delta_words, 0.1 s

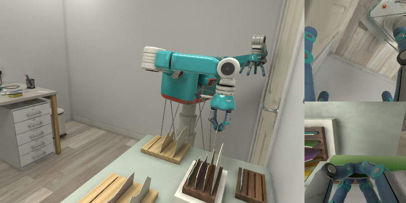R 254 265 629, -1 100 0, 95 1 30, 0, tips 0 -7 122, 7 0 123, 0 7 123, -7 0 123. L 676 131 1266, 0 100 0, -70 0 -71, 126, tips 0 73 123, 73 0 123, 0 -73 123, -73 0 123. Base. Camera 451, 1 28 96, 100 -5 0

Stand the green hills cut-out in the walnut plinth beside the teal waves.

R right 35 down 20 near 33 close 1t500516490i477499483m500478484r522499484 L right 0 B500500500
